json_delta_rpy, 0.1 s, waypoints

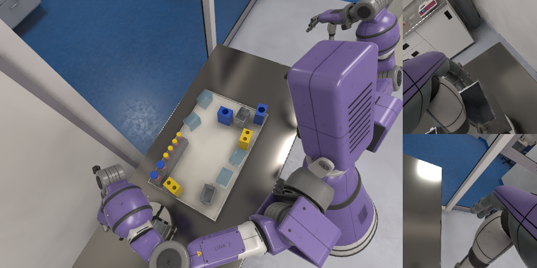R 323 -517 283, 0 0 -100, 96 -27 0, 96, tips 15 -12 123, 21 106 124, 4 106 125, -12 107 122. L 497 514 196, 2 -3 -100, 23 -97 4, 64, tips 15 -6 124, 24 -85 126, 6 -86 125, -10 -43 55. Base. Camera 150 318 1030, 34 -25 -91, -76 -64 -11

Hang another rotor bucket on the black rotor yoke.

{"right": {"position": {"x": 0.0, "y": 0.0, "z": -0.1}, "rotation": {"roll": 0.0, "pitch": 0.1, "yaw": 0.1}, "thumb": {"thumb_x": -0.1, "thumb_y": 0.1, "thumb_z": 0.0}, "middle": {"middle_x": -0.1, "middle_y": 0.0, "middle_z": 0.0}, "ring": {"ring_x": -0.1, "ring_y": 0.0, "ring_z": 0.0}}, "left": {"position": {"x": -1.5, "y": -5.7, "z": -46.9}, "rotation": {"roll": 2.5, "pitch": 0.4, "yaw": -0.8}, "grip": 0.51, "thumb": {"thumb_x": 0.9, "thumb_y": -29.1, "thumb_z": -3.7}, "index": {"index_x": -1.0, "index_y": 14.7, "index_z": -1.0}, "middle": {"middle_x": 0.2, "middle_y": 15.8, "middle_z": -2.9}, "ring": {"ring_x": 0.1, "ring_y": 1.3, "ring_z": 1.2}}, "base": {"forward": -0.2, "left": -0.1, "turn_left": 0.0}}
